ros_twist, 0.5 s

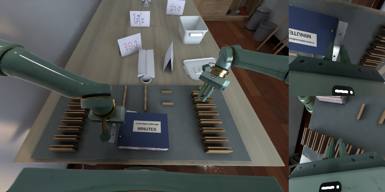R 466 -266 859, -48 34 -81, 80 54 -25, 15. L 315 129 874, 1 -1 -100, 2 100 -1, 21. Base. Head 2 56. Camera 145 2 1342, 56 2 -83, 3 -100 0

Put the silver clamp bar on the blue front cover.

right_twist: {linear: {x: 0.081, y: -0.046, z: -0.019}, angular: {x: -0.07, y: -0.43, z: 0.58}}
right_gripper: {position: 0.015}
left_twist: {linear: {x: 0.000, y: 0.000, z: 0.000}, angular: {x: 0.00, y: 0.00, z: 0.00}}
left_gripper: {position: 0.000}
cmd_vel: {linear: {x: 0.000, y: 0.000}, angular: {z: 0.000}}
head: {pan: 0.00, tilt: 0.00}
